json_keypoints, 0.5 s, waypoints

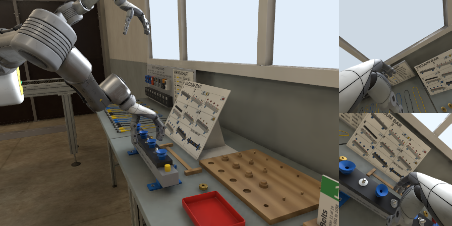R 498 -412 92, 0 -1 -100, 98 -22 0, 72, tips 11 7 134, 25 95 135, 6 95 135, -11 96 132. L 674 -30 506, 0 0 -100, -100 0 0, 104, tips 9 10 133, 25 -112 135, 6 -113 135, -11 -113 131. Camera 85 -1242 415, 51 82 -24, 84 -54 -5
{"right": {"points": [498.2, -410.6, 211.5, 452.8, -402.0, 91.6, 542.4, -422.4, 91.5], "thumb": [11.4, 6.7, 133.7], "index": [25.1, 94.9, 135.4], "middle": [6.5, 94.8, 135.4], "ring": [-11.4, 95.6, 131.7]}, "left": {"points": [674.3, -30.0, 625.6, 612.1, -29.8, 505.8, 735.8, -29.8, 505.5], "thumb": [8.8, 9.9, 133.1], "index": [24.9, -112.5, 134.8], "middle": [6.5, -112.6, 135.3], "ring": [-11.4, -113.2, 131.3]}}

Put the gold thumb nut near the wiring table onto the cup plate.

{"right": {"points": [515.7, -381.9, 263.4, 469.7, -372.8, 143.7, 559.8, -391.7, 143.1], "thumb": [11.8, 7.4, 134.0], "index": [25.0, 95.2, 135.8], "middle": [6.5, 95.0, 134.8], "ring": [-11.4, 95.8, 131.7]}, "left": {"points": [674.0, -29.8, 625.7, 611.9, -29.5, 505.9, 735.6, -29.5, 505.6]}}
